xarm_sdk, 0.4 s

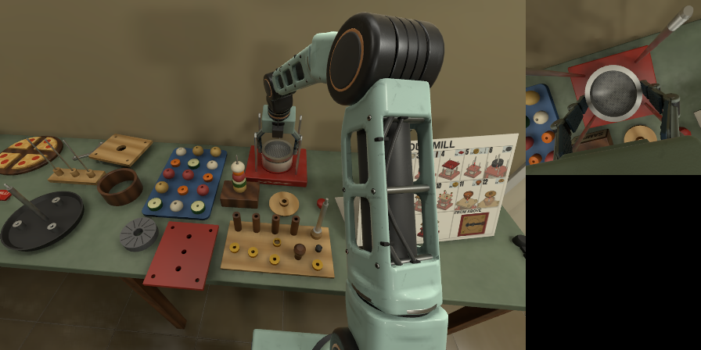R 649 134 96, 26 -1 -97, -3 -100 1, 110. Base. Head 4 46. Camera 0 141 637, 69 5 -72, 7 -100 0
arm.set_servo_cartesian([649.0, 133.8, 95.6, 179.6, -15.0, -1.7])
arm.set_gripper_position(676)
base.move(0.0, 0.0, 0.0)
head.move(4.0, 46.1)

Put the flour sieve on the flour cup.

arm.set_servo_cartesian([649.5, 133.9, 88.2, 179.6, -15.0, -1.7])
arm.set_gripper_position(610)
base.move(-0.1, 0.0, 0.0)
head.move(4.1, 46.0)
